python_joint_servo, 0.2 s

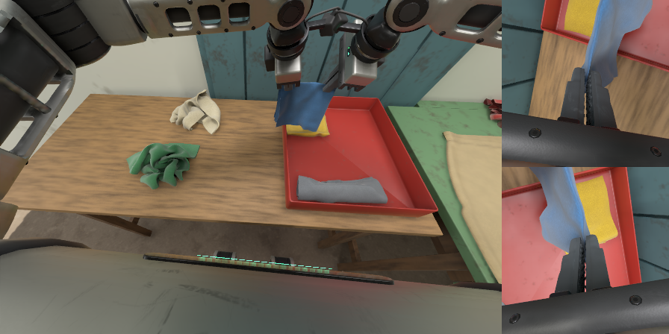R joints 102 46 -97 106 79 -68 -29, 525 -155 1021, 45 15 -88, 89 0 45, 4. L joints 96 12 -90 88 72 -75 -8, 522 -53 1021, 45 -19 -87, -89 -7 -44, 4. Torso joints 410. Base. Head 5 58. Camera 109 6 1269, 53 5 -85, 9 -100 0
right.servo_j([1.779, 0.803, -1.700, 1.845, 1.378, -1.189, -0.502])
right.gripper.move(0.004)
left.servo_j([1.676, 0.202, -1.572, 1.544, 1.250, -1.302, -0.145])
left.gripper.move(0.004)
torso.move(0.410)
base.move(0.000, 0.000, 0.000)
head.move(0.088, 1.011)

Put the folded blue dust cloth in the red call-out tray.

right.servo_j([1.769, 0.850, -1.732, 1.809, 1.322, -1.103, -0.561])
right.gripper.move(0.000)
left.servo_j([1.661, 0.104, -1.598, 1.421, 1.173, -1.252, -0.144])
left.gripper.move(0.000)
